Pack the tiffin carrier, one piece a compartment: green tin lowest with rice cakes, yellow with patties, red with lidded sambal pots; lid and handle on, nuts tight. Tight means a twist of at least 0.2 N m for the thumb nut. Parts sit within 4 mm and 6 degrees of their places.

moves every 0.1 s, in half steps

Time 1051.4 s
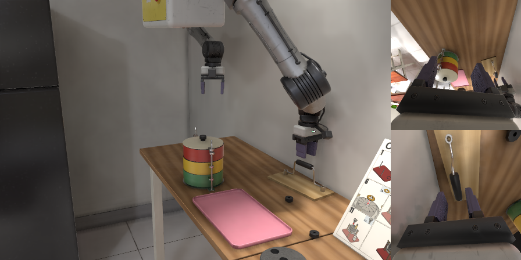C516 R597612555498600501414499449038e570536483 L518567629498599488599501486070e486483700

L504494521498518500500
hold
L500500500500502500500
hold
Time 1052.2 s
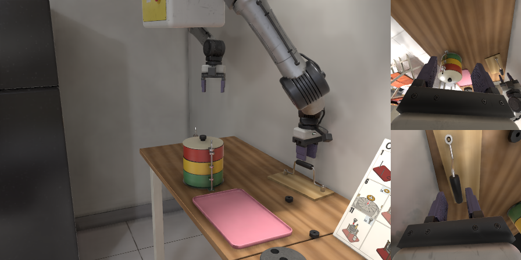C516 R597615555498600501414499449038e569537484 L518566631497599487598500478070e485481701

R498548502
R500542502
R500530502
R500516500
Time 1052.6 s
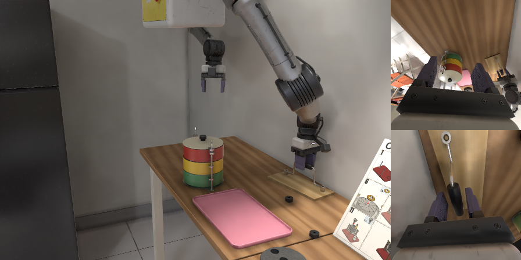C516 R597624555498600501414499449038e568539488 L518566631497599487598500478070e485481701

hold
R500500500
R500500500500500498462
hold
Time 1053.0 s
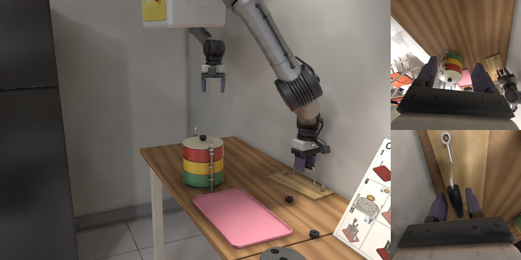C516 R597625555499600501414500449038e567539489 L518566631497599487598500478070e485481701

hold
R500498500
hold
hold
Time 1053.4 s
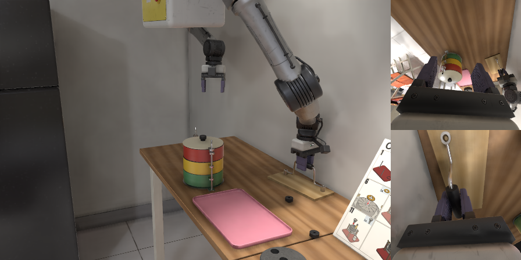C516 R597625555499600501414500449019e567539488 L518566631497599487598500478070e485481701

hold
hold
R500496500
R500476502
R498452504500502500500
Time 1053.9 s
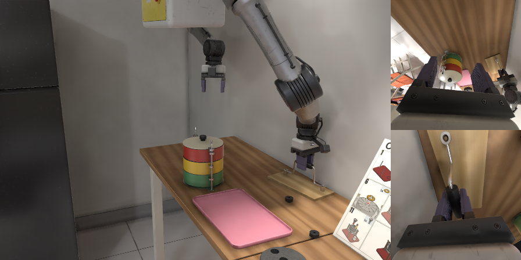C516 R597623555499600501414500449019e568539487 L518566631497599487598500478070e485481701

R483434504500512500500 L500500500
R465430504500522502500
R459442503500524502500
R470460503500520500500
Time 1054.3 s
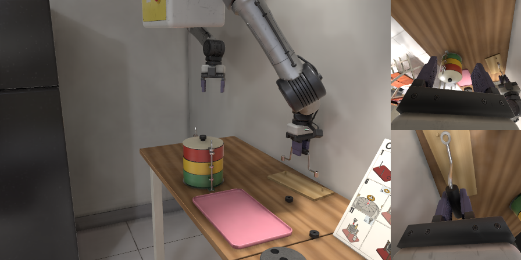C516 R591610556499600502409500459019e567538481 L518566631497599487598500478070e485480701

R484480500500512500500
hold
R500498500
hold
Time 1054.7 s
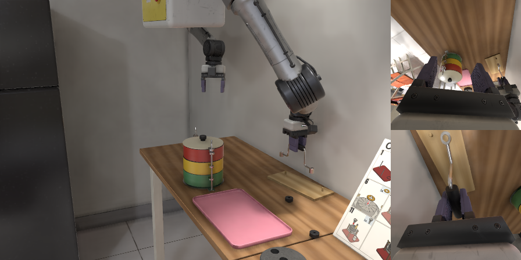C516 R589607556499600502407500464019e566538480 L518566631497599487598500478070e485481701

R496496500
R483482494
R463462486
R435444485
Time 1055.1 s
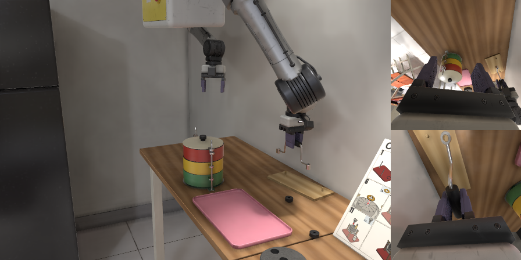C516 R584602555500600502407500464019e565538477 L518566631497599487598500478070e485481701

R415438488
R400444497
R395452504498502502500
R390460512
